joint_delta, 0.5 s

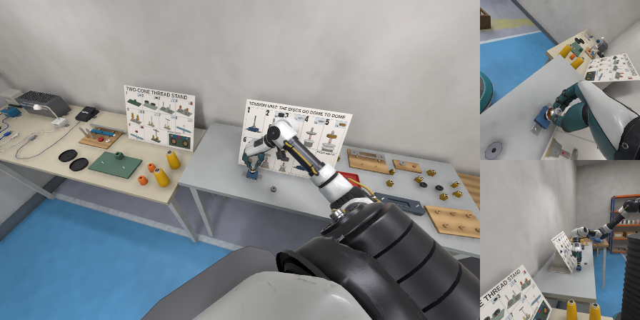R joints 6 43 103 69 -78 -42, 432 -347 83, 0 0 -100, 62 79 0, 11, tips 16 33 125, 24 58 125, 6 59 126, -9 41 58, -21 40 53. Torso joints 440. Base. Head -32 50. Camera 57 -46 688, 54 -34 -77, -53 -85 0

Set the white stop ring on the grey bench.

R502515516511496518489t501510497i499496499m500495498r499501499l500501499 B500500500
